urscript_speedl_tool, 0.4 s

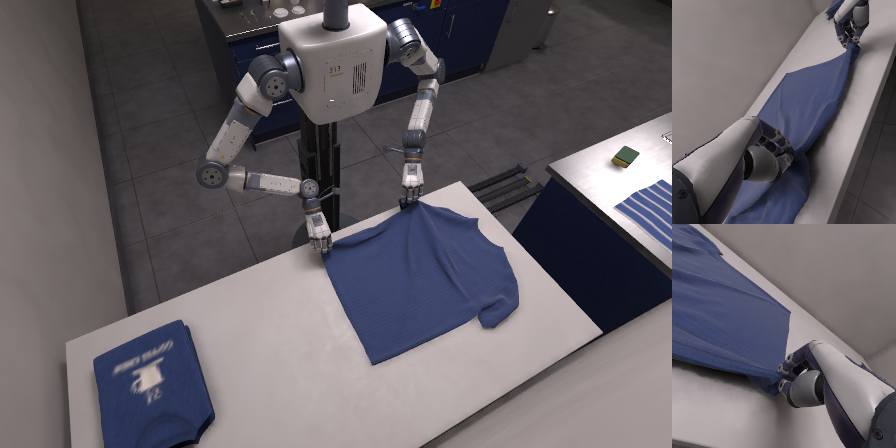R -40 1130 716, 8 97 -22, 32 -23 -92, 0, tips 15 49 121, 24 57 126, 3 56 125, -12 51 122, -28 53 109. L 270 1082 907, 5 98 -21, 14 20 97, 0, tips 19 -49 121, 25 -60 127, 4 -53 124, -13 -50 122, -27 -52 109. Base. Camera 1183, 0 81 59, 100 0 0

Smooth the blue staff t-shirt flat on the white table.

speedl(in_tool([-0.001, -0.011, 0.004, -0.04, 0.01, 0.00]), a=5) # right
rq_move(255) # right
set_thumb([0.000, 0.000, 0.000]) # right
set_index([0.000, 0.000, 0.000]) # right
set_middle([0.000, 0.000, 0.000]) # right
set_ring([0.000, 0.000, 0.000]) # right
set_little([0.000, 0.000, 0.000]) # right
speedl(in_tool([0.006, 0.019, -0.009, 0.01, 0.02, 0.49]), a=5) # left
rq_move(255) # left
set_thumb([0.000, 0.000, 0.000]) # left
set_index([0.000, 0.000, 0.000]) # left
set_middle([0.000, 0.000, 0.000]) # left
set_ring([0.000, 0.000, 0.000]) # left
set_little([0.000, 0.000, 0.000]) # left
set_base([0.000, 0.000, 0.000])
